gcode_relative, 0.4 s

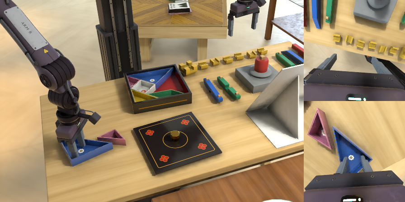R 444 -362 806, -1 0 -100, 76 -66 -1, 40. L 204 449 904, 0 0 -100, 0 -100 0, 110. Base. Camera 1267 -450 1557, -74 32 -60, 44 90 -7

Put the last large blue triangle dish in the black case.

T1 G91 G1 X0.3 Y0.5 Z-3.6 A0.1 B-0.3 C0.3 S65.0
